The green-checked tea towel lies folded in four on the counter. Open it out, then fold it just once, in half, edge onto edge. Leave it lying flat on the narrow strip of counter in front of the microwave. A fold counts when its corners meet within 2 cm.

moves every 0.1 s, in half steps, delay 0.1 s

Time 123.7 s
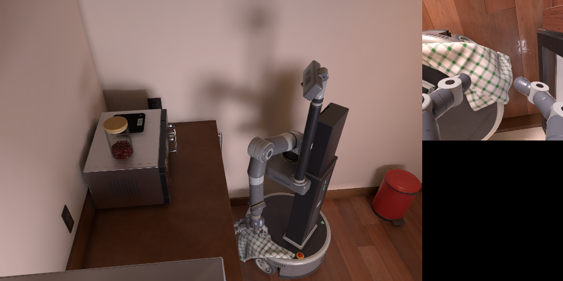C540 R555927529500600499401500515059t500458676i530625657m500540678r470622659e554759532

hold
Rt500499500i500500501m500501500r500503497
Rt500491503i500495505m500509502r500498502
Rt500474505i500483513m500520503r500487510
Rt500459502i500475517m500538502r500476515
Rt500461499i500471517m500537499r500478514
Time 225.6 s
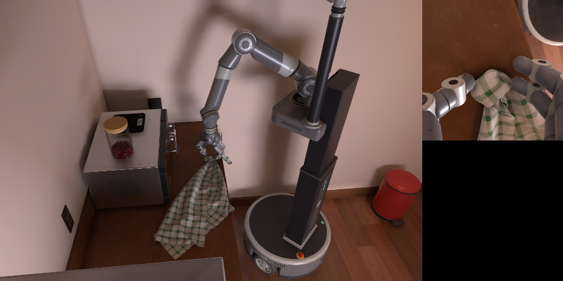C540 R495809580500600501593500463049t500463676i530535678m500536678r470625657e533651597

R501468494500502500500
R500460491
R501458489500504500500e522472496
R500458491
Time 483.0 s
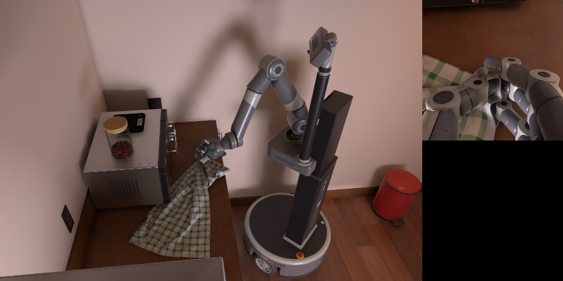C540 R478809580435569533527480594000t500495676i530498675m500515681r470494672e567679587

R493504523502496501500
R489504530500494500500
R488504537500494500500
R486504540502494501500
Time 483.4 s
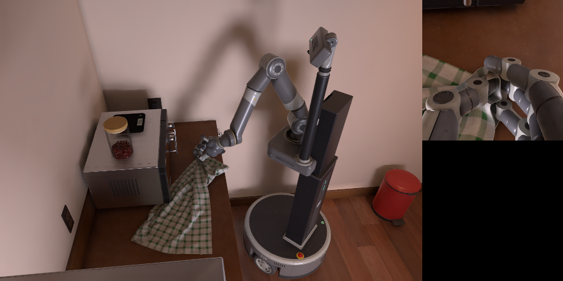C540 R477809584434569531524480595000t500495676i530498675m500515681r470494672e567678590

R485504542502494501500
R484504544500492500500
R483504545502492501500
R482504547502492501500
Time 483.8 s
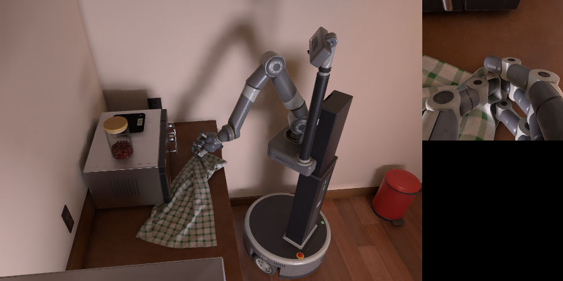C540 R473809593433569527519480596000t500495676i530498675m500515681r470494672e568678594

R483504545500492500500
R483504545502492501500
R484504544502492501500
R486504540502492501500
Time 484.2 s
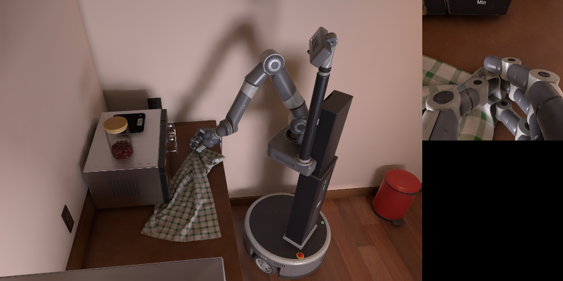C540 R470809602431569524513479597000t500495676i530498675m500515681r470493672e568678599

R488504537501494503500
R489504530499496502500
R489504526500496500500
R492504520502496501500
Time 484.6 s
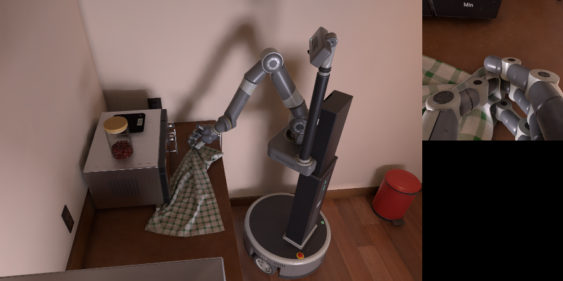C540 R467809609430569521509480598000t500495676i530498675m500515681r470493672e568678604

R495504513
R496504507
hold
hold
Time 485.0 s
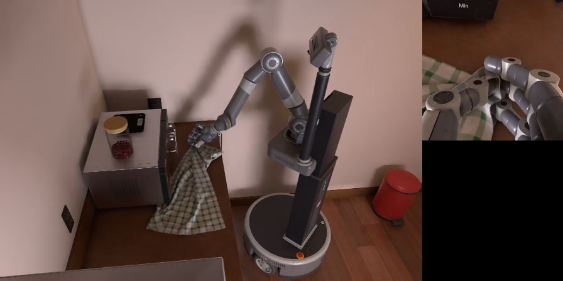C540 R467809611430568520507479598000t500495676i530498675m500515681r470493672e568678606

R498504504
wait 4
R496504507
R494504511502498501500
R492504516
R492504520500496500500
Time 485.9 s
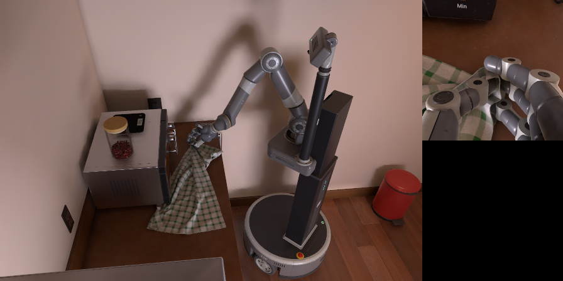C540 R466809612430568520507479598000t500495676i530498675m500515681r470493672e568679606

R487506525500494500500
R487504529500494500500
R486504531500494500500
R483504532
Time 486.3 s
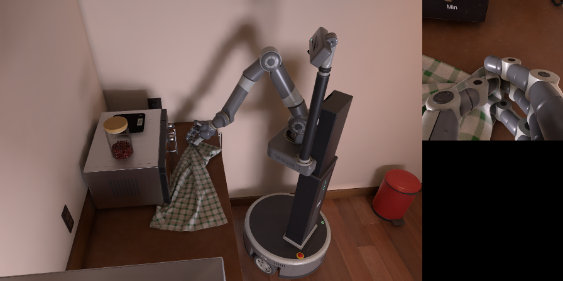C540 R464809617429569516503479598000t500495676i530498675m500515681r470493671e568679610

R483504532501494503500
R484504530501494503500
R487504529500496500500
R488504523500496500500
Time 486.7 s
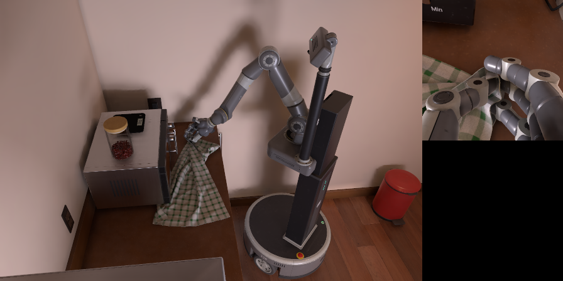C540 R461809622428568514500479598000t500495676i530498675m500515681r470493672e567681616

R491504518
R493504514499498502500
hold
R497504505502498501500
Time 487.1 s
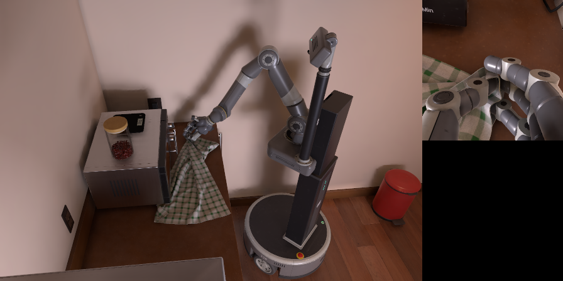C540 R459809626428569512497480598000t500495676i530498675m500515681r470493672e568681619

hold
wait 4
R496506503
R495506502
R487504503
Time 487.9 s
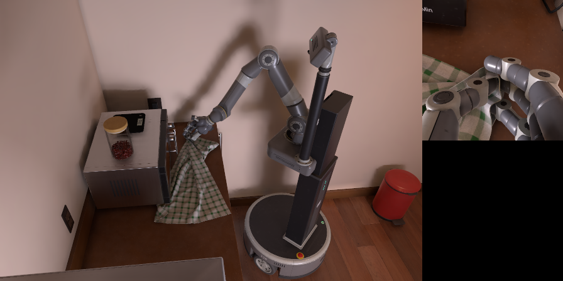C540 R459809626428569512497480598000t500495676i530498675m500515681r470493671e568682620

R480504503500498500500
R475506505500496500500
R472506506499494502500
R470504505501494503500
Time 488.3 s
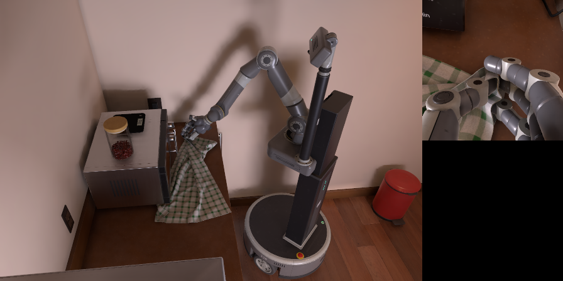C540 R456809627429569511495480598000t500495676i530498675m500515681r470494672e566683620

R469504504501494503500
R469504504
R468504506500496500500
R472506506500494500500
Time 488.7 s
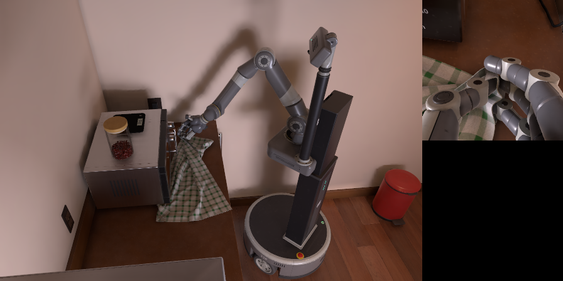C540 R449809628428569508491480598000t500495676i530498675m500515681r470495673e564685623

R475504505
R480504503499496502500
R484506501
R490506502
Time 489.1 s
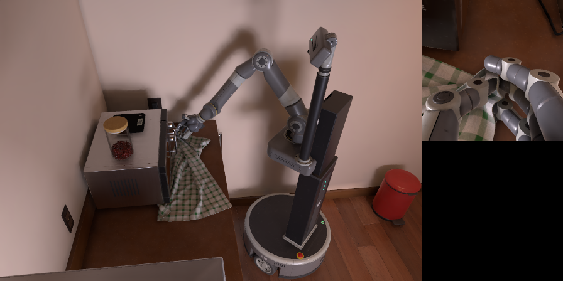C540 R445809628428569505488480597000t500495676i530498675m500515681r470495673e562687625

hold
hold
hold
R497502501500500500500
R496502503500498500500
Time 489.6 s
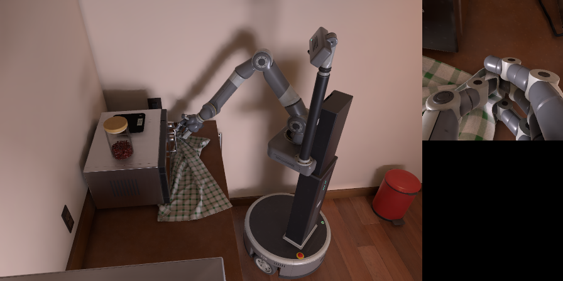C540 R444809628428569505487480597000t500495676i530498675m500515681r470495673e561688625

R498502504498496499500
R500500504497496496500
R500498504498496495500
R502496505497496492500
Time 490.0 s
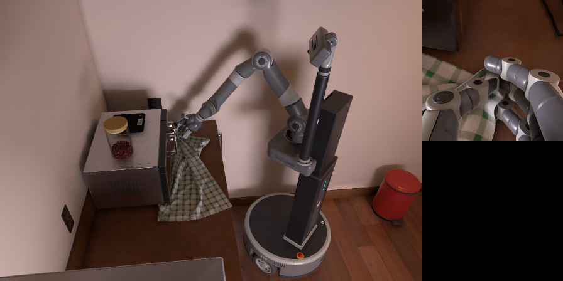C540 R444809629430571502484482597000t500495676i530498675m500515681r470497674e562688626

R502496505496496491500
R503498504495498488500t500508496i500502501m500487495r500503501
R503500504495498484500t500505498i500503502m500488496r500504502
R504500502493496478500r500503501
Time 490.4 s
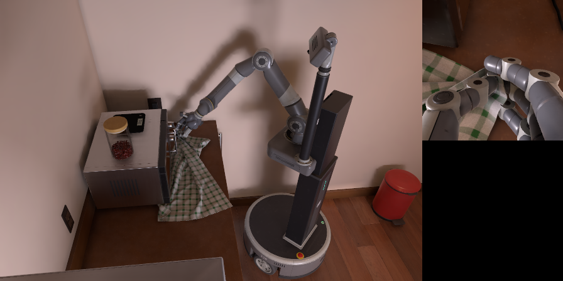C540 R445809630436577498481486597000t500495676i530498676m500515681r470500676e562687626

R503500506492496476500i500502501
R504500509493496474500t500507497i500500499m500487495r500499500
R505502507491496473500t500508496i500499499
R503500506491496473500t500507497r500499500
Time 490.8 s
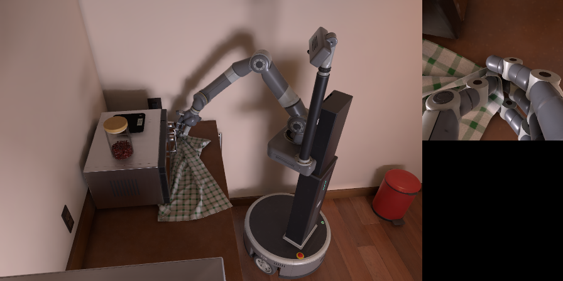C540 R446809631449586493477495597000t500494676i530500677m500515681r470502677e559688621

R503502508493496474500t500508496
R502502505493496474500t500509496i500499500m500486495r500499500
R503502504494498477500t500510495m500485494r500498499
R503502504496498482500t500511494i500498499
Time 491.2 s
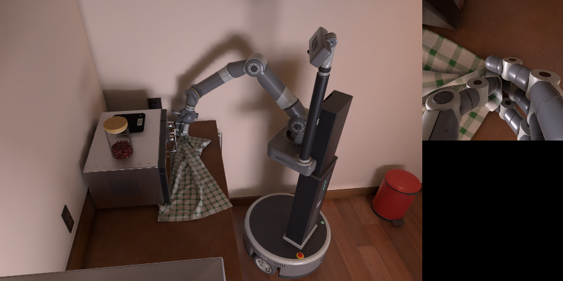C540 R447810632467593486474505596000t500495676i530499676m500515681r470501677e553693621

R503502504497498487500t500508496i500501500m500486495r500501500
R501502503497498492500t500505498i500502501m500488496r500502501
hold
hold
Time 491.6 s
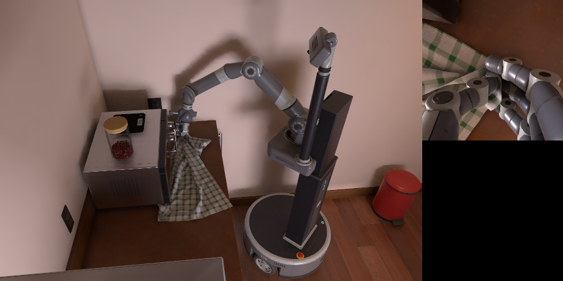C540 R448811633478596483474511596000t500494676i530500676m500515681r470501676e549697621

R500498500
Rr500501500
hold
R498498504t500502499i500504501m500491496r500503501
R498498508t500498499i500506501m500492496r500504501
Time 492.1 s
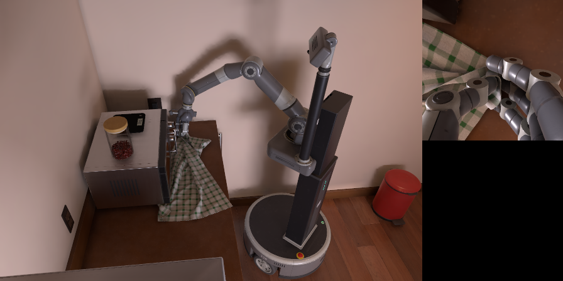C540 R448811633478596483473511596000t500494676i530500677m500515681r470502677e549697621

R498498512t500487500i500515501m500501497r500514501
R498496512t500495500i500506501m500494497r500505501
R498496512t500488500i500511500m500503497r500510500
R497498510t500495500i500504500m500501499r500503500
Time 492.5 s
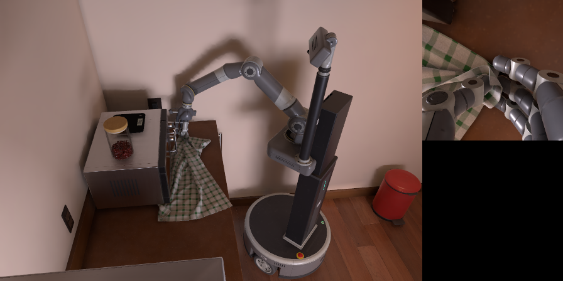C540 R448810635478596483473511596003t500487676i530511678m500513679r470511678e548697622

R497498510t500488500i500512500m500511500r500512500
R498498512t500497500i500504500m500504500r500504500
R498496512t500490500i500510500m500511500r500511500
R496496512t500491500i500509500m500509500r500509500
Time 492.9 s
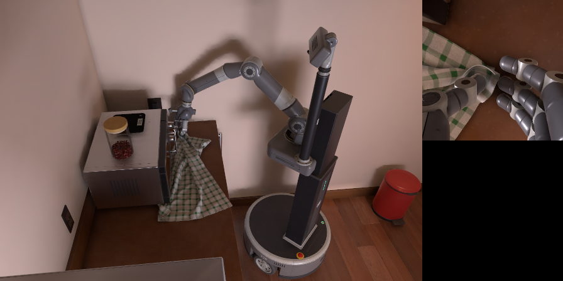C540 R447810637478596483473511596015t500480676i530518678m500518678r470518678e548698623

Ri500508500
hold
hold
hold
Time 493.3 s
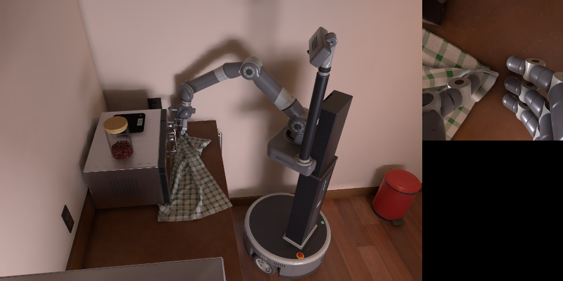C540 R446809639478596483473511596033t500470676i530528678m500527678r470528678e548699624

R502492501
R504484500
R512474499503502499500
R515468497
